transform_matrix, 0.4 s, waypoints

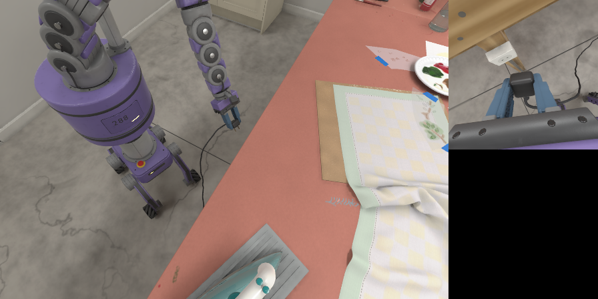R 428 321 786, 50 2 -87, 1 -100 -2, 35. Base. Camera 777 -63 1499, -35 33 -88, 68 74 1
matrix: 0.869 0.008 0.496 0.428 -0.003 -1.000 0.022 0.321 0.496 -0.020 -0.868 0.786; gripper: 0.035
base: 0.000 0.000 0.000

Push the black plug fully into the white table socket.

matrix: 0.559 0.192 0.807 0.422 0.079 -0.981 0.178 0.349 0.826 -0.036 -0.563 0.673; gripper: 0.000
